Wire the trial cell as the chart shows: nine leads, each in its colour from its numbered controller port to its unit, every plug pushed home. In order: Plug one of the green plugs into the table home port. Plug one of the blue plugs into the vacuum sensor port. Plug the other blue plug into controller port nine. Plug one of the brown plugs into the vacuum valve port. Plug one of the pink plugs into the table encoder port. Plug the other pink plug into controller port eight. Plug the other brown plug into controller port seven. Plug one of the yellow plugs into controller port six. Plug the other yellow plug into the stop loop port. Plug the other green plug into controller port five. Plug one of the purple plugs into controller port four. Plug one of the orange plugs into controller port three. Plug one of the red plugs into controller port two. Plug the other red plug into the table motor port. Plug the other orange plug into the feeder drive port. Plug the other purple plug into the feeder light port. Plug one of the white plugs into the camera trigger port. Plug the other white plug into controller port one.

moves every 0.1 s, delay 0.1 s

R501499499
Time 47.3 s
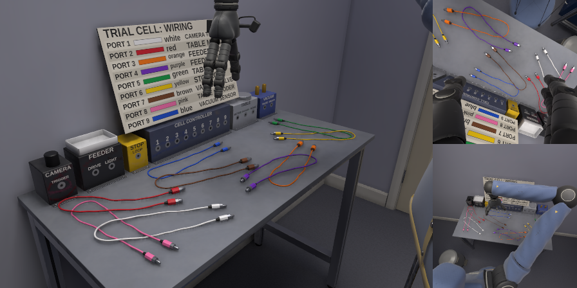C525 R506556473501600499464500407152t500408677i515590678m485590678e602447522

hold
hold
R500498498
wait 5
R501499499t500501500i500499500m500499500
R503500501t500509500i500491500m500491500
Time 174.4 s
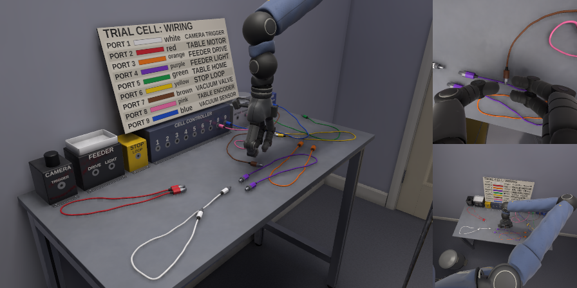C525 R531615484500600500546500589020t500479658i515520660m485520660e601479547

R495519503
R498515500
R500511499
R501507499
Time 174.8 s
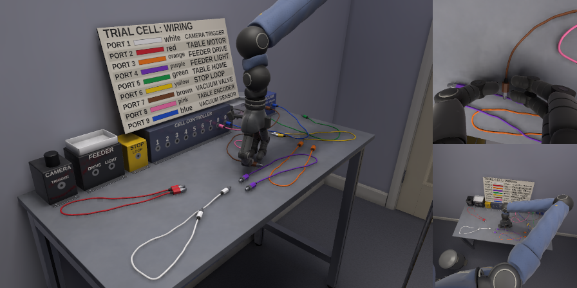C525 R528624485500600500546500589020t500479658i515520660m485520660e599483546

R501504499
R500501499
hold
hold
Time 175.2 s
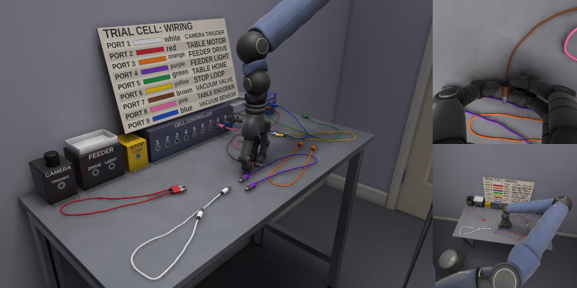C525 R528626485500600500546500589020t500479658i515520660m485520660e599484546

R500499500501501500500t500504500i500496500m500496500
Ri500495500m500495500
Rt500504500i500495500m500495500
Rt500503500i500495500m500495500
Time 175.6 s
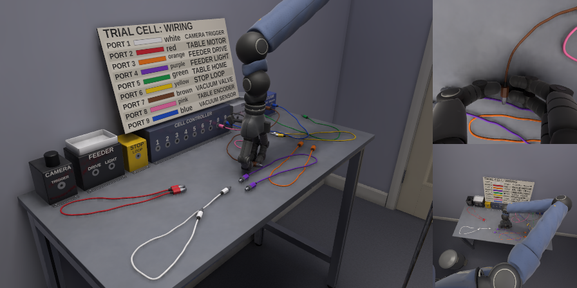C525 R528626486500600500547500588012t500482658i515516660m485516660e598484546

Rt500503500i500495500m500495500
Rt500498500i500495500m500501500
Ri500494500m500501500
Ri500494499
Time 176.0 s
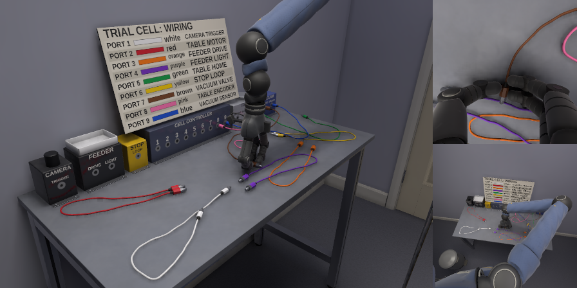C525 R528626486500600500547500588010t500481659i515512661m485516661e598484546

Ri500494500
Ri500494500
R501497499t500508497i500495497m500494497
R501496499t500514493i500491494m500489495
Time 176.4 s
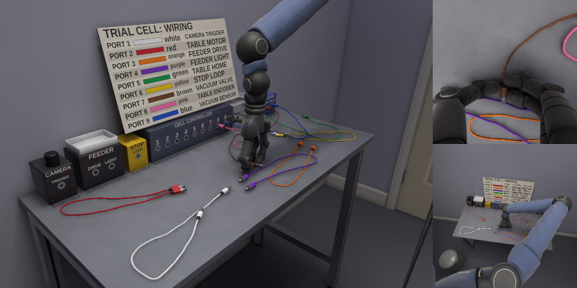C525 R528626486500600501547500588009t500481659i515507661m485516660e598484546

R500494499t500519489i500487490m500485492
R499491499500502500500
R499486501500506500500t500516491i500486491m500486493
R499481503499511500500e510491503
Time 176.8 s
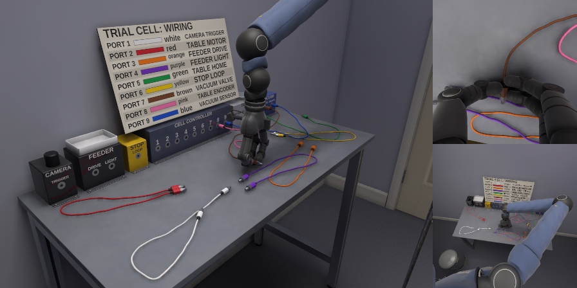C525 R528622486500600500551500586004t500484658i515508660m485513659e600482547

R497477507499519501500e514489504
R494476510499527501500t500517490i500485491
R493480513498535502500
R492485515498539503500
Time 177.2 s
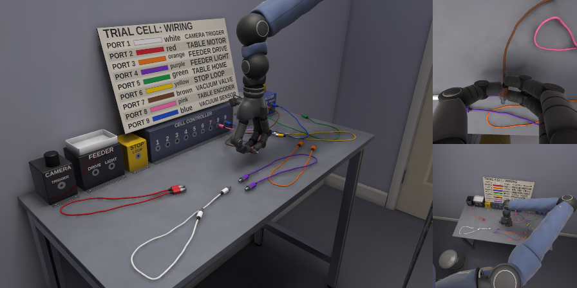C525 R526613491498600498580503560003t500485658i515507660m485513660e607479548

R492491516499541503500e515500503
R491495516500542503500e509500502
R491498516500542503500e508503501
R492499515500542504500e508504501
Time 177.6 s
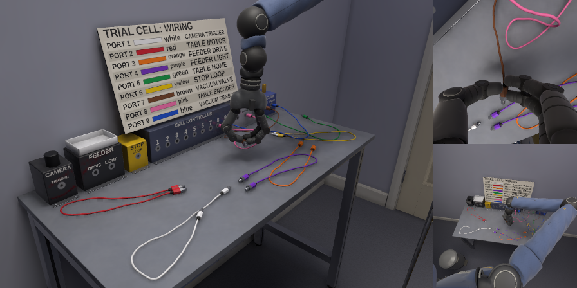C525 R521611498493600500600507500003t500485658i515507660m485513660e611479549

R492499515501542504500
R492498515502541503500
R491498515502542503500
R491498515503543503500e488502498
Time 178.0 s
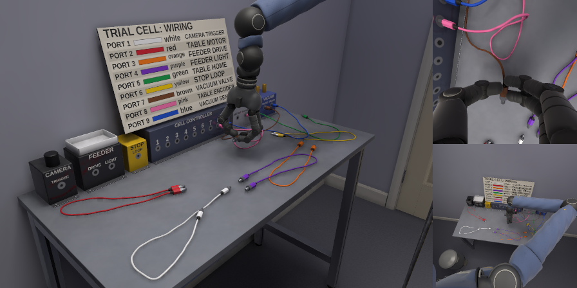C525 R517611506490599507579512440003t500485658i515507660m485513660e611481549

R491498515503542503500m500485492e484499497
R490498515503542502500
R490498515503542501500
R491498515504542501500
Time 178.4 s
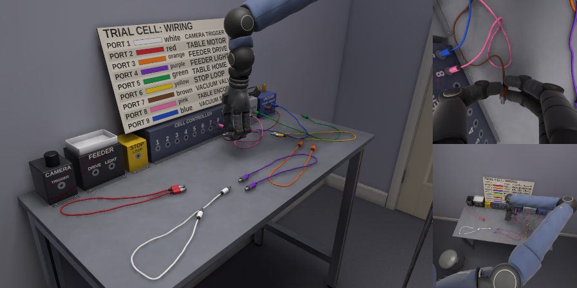C525 R513611514496599516526516405003t500485658i515507660m485513660e603481547

R491499514504541500500e473503494
R492499513504542500500e467491492
R494499511504540500500e466484491
R497499509503537499500
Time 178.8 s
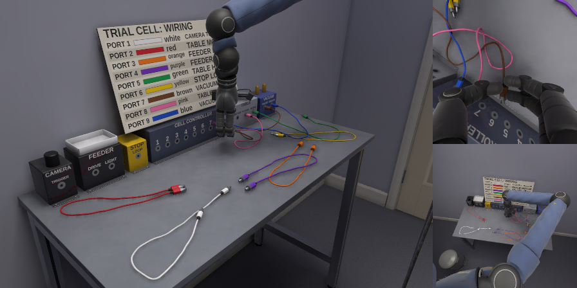C525 R510611520507598520466521409003t500485658i515507660m485513660e590478544

R499502507502530499500
R499506507502523499500e483498495
R495507508502514499500
R491505510501507499500
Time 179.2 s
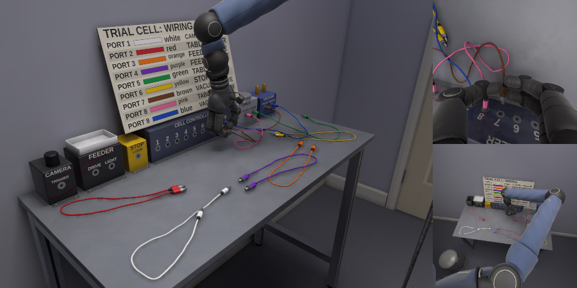C525 R508614524516597518436524427003t500485658i515507660m485513660e582477541

R491504509500503500500
R492501508
R495499505
R497499503
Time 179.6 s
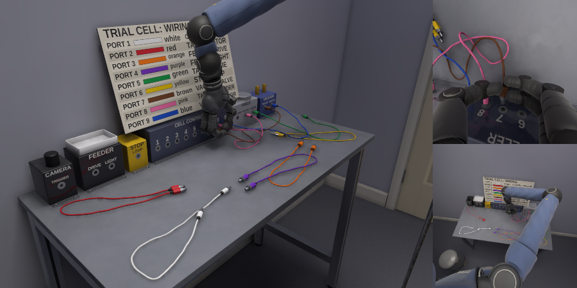C525 R505616528517597517434524429003t500485659i515507660m485513660e580479541

R498499501
R499498500
hold
R500498499
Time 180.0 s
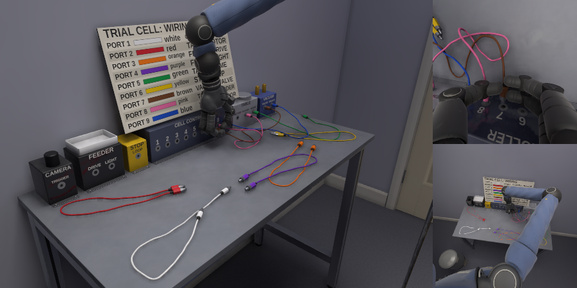C525 R504616529517597518434524429003t500485659i515507660m485513660e580479540

hold
hold
hold
hold
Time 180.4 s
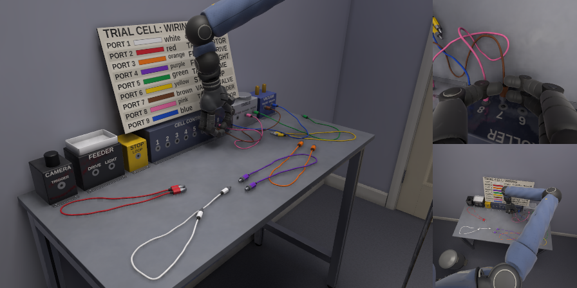C525 R504616529517597518434524429003t500485658i515507660m485513660e580479540

hold
hold
hold
hold
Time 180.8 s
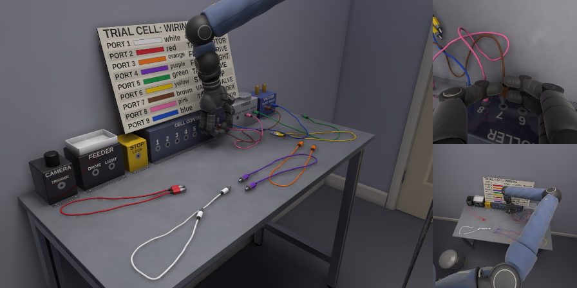C525 R504616529517597518434524429003t500485658i515507660m485513660e580479540

hold
hold
R500499500500499499500
R499500501499498499500
R498500502
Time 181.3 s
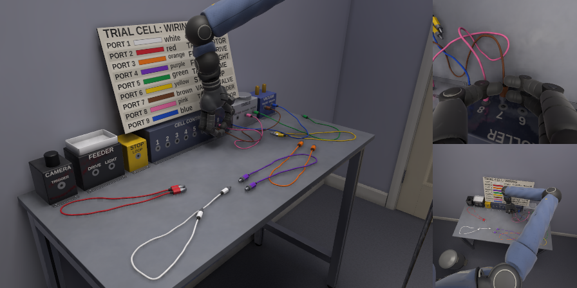C525 R504616529517597518435525428003t500485659i515507660m485513660e579479540

R497499502
R497498502
R497498502
R496498502
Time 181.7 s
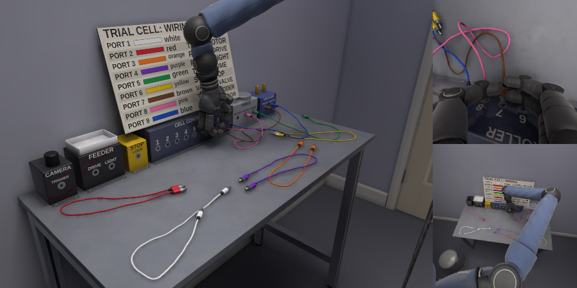C525 R502616531517597517435524428003t500485659i515507660m485513660e578479540

R496497502
R496497503
R495497504
R495497505
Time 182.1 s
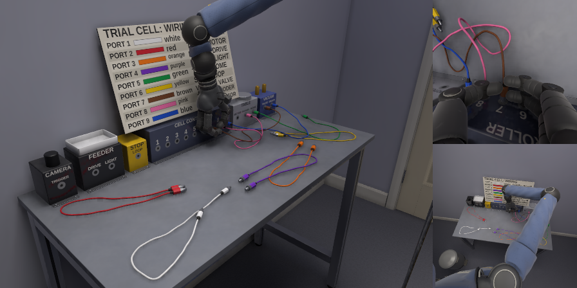C525 R501616532517597517436524427003t500485659i515507660m485513660e577479539

R494497505
R493497506
R494497505
R500498499500500500500
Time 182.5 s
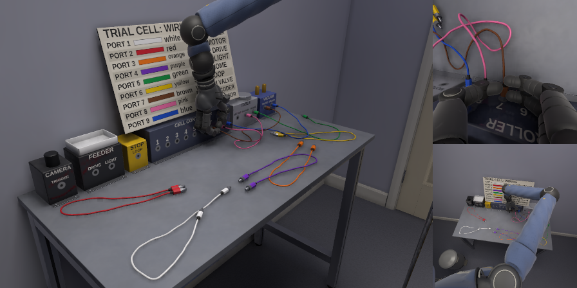C525 R500616533518597517436524427003t500485659i515507660m485513660e576480539

R501498499
hold
hold
hold
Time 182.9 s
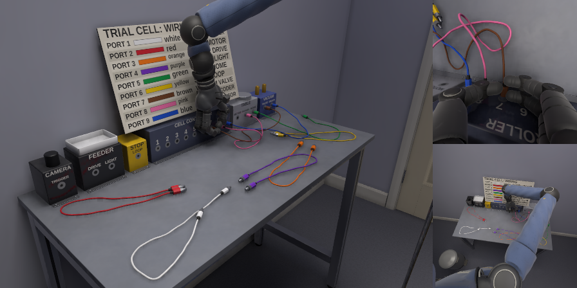C525 R500616532518597517436524427003t500485659i515507660m485513660e577480539

hold
R500497499501500500500
R501497499
hold
hold
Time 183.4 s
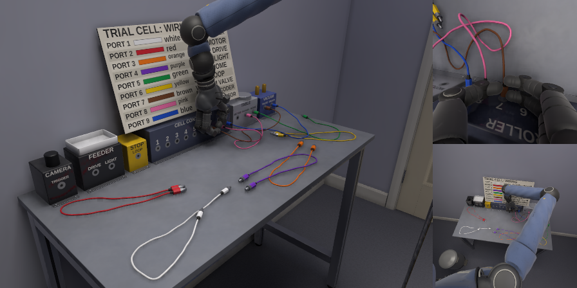C525 R500616532518597518436525427003t500485659i515507660m485513660e577480539

Rt500516490i500488492m500487493
Rt500507495i500498496m500495496
R501497498t500497500i500510499m500504499
Rt500493501i500513500m500507500
Rt500492501i500513500m500508500
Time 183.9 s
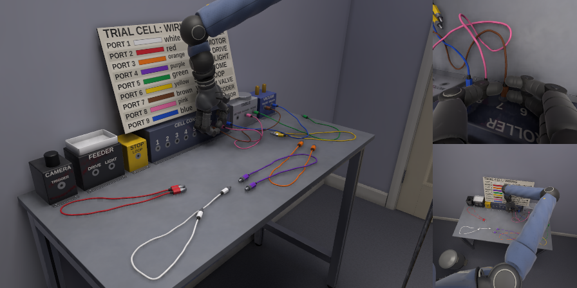C525 R500616532518597518436525427010t500482659i515514659m485516660e577479539

R501497497t500494500i500507501
R501493496t500498499m500502500
R501489495
R505490493500501500500t500501500
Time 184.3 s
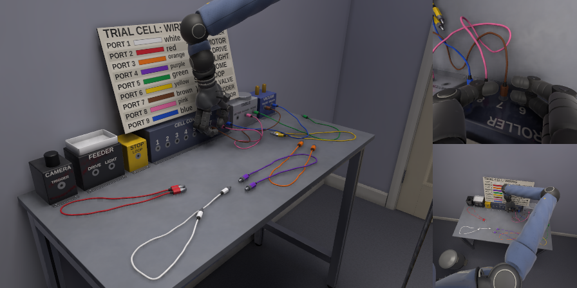C525 R500613531517597518436525427022t500477658i515521660m485521660e577478540

R511491490
R520489489499503501500
R527486490499507501500
R532486498499512501500
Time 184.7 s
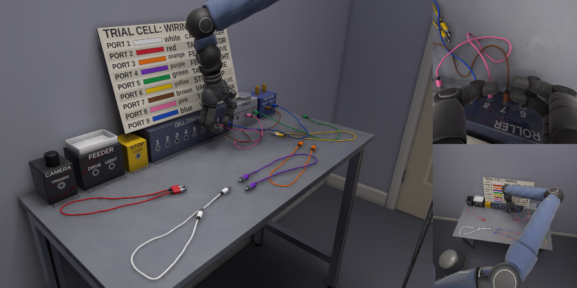C525 R508609527517597516432523431021t500478659i515521660m485521660e586477543

R534488507499516501500
R538492514498520502500
R544496516498522502500
R552499512498523503500
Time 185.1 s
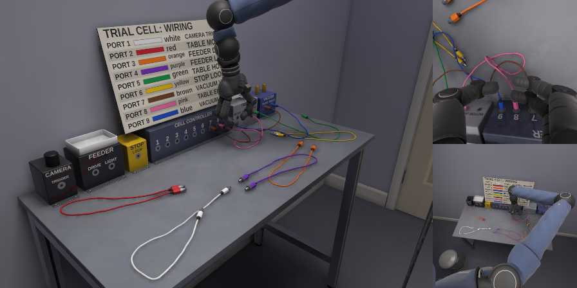C525 R525606533518598509414520453021t500478659i515521660m485521660e606477548

R556499506498524503500
R560498504499525503500
R559498504499524503500
R556499504499522503500
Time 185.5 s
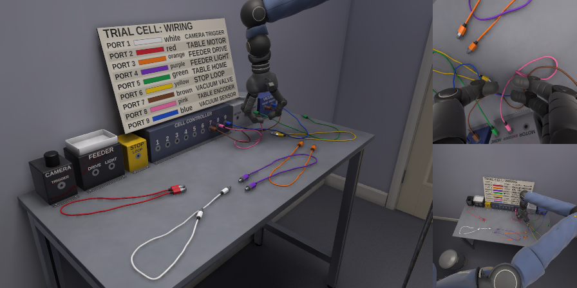C525 R550606535514599501402514487021t500478659i515521660m485521660e636480550

R554499503500521503500
R555499503500522503500
R557499504500523503500
R560499504501524503500
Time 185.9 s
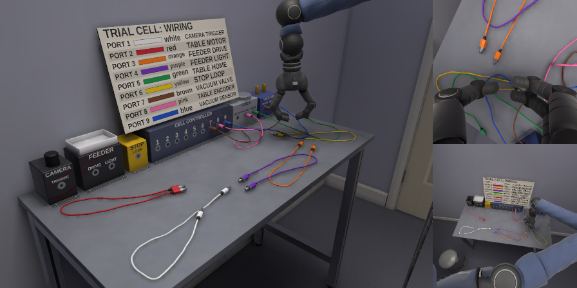C525 R575606538509600497403509521021t500478659i515521660m485521660e667481545

R560499503501524503500
R560498503501524503500
R560498503502524503500
R560500503502523502500e571522459
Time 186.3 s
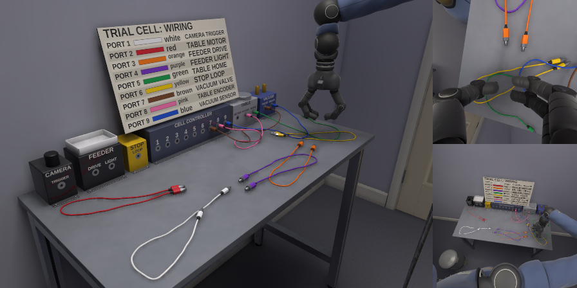C525 R601606540503600497417504555021t500478659i515521660m485521660e698480533

R559501503502522502500e567527456
R561504503502522502500e566526452
R559508500501519502500e556517455
R540508500501511501500e530501474
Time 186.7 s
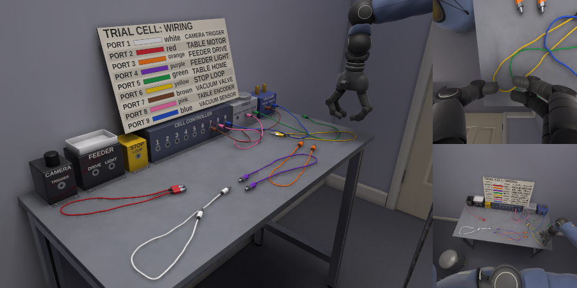C525 R624608541499600499436500577021t500478659i515521660m485521660e723489515

R523507501501505500500e512486490
R511506501e502483499
R504503500e498488502
Re498494502
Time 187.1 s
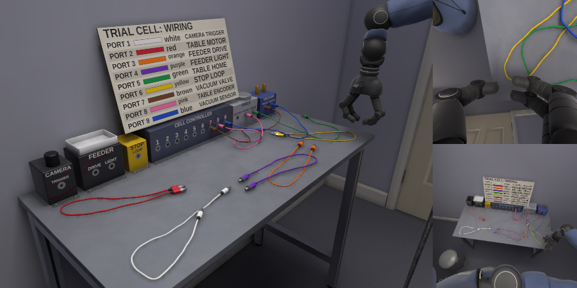C525 R631611542500600500440500580021t500478659i515521660m485521660e727483513

R500499500
hold
hold
hold
hold
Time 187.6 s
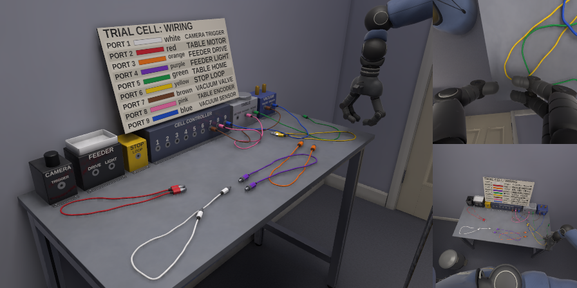C525 R631611542499600500440500580021t500478659i515521660m485521660e726482513

hold
R499498499
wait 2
R499501498t500501500i500498500m500499500
R497505497500499500500i500499500
R495511495500497499500t500505497i500496498m500496498
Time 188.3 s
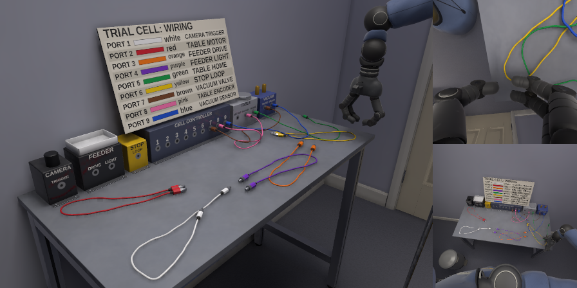C525 R630612542499600500439500579019t500479659i515520660m485520660e725482514

R494516494500496499500t500501499i500499499m500499499
R493519493501495500500t500505497i500495498m500496498
R493518493501495500500t500499501i500500501m500500501e490503509
R496512495500496500500t500503499i500497499m500497499e493504506
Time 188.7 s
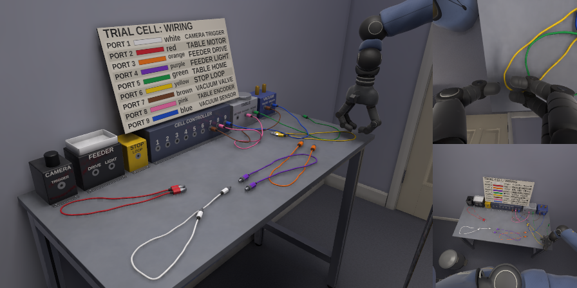C525 R627621539501600500434500575012t500482656i515517659m485517658e720482519

R498507497t500499502i500501501m500500501
R499506498t500501500i500498500m500499500
R500508498t500498502i500501502m500501502
R500508499t500499501i500501501
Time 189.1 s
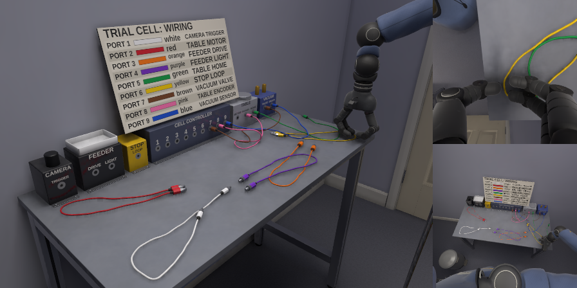C525 R627625539501600500432501574012t500482657i515516659m485517659e718483520

R500506500
R500502499
hold
hold
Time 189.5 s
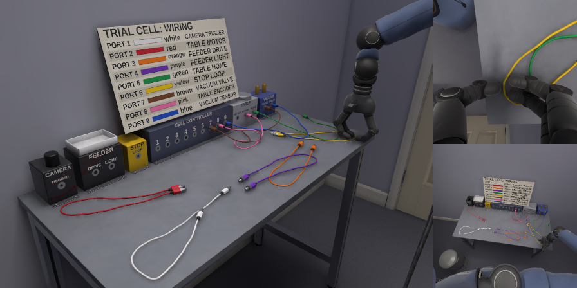C525 R627626539500600500432500574013t500482658i515517659m485517660e717483521

Rt500499501
hold
Ri500502502
Rt500503501i500498501m500497501
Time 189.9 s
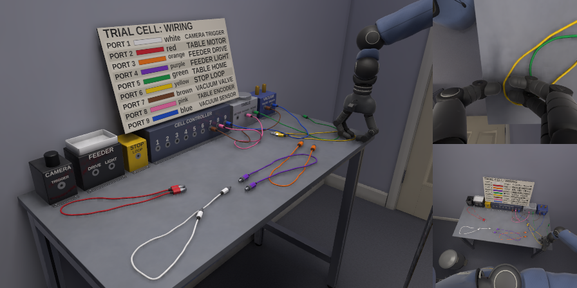C525 R627626539500600500432500574013t500482658i515517659m485517660e717483521

R500500499500499500500t500504501i500496501m500496501
R500500500t500504500m500495500
Rt500504500i500495500m500495500
R501500499t500503500i500495500m500495500
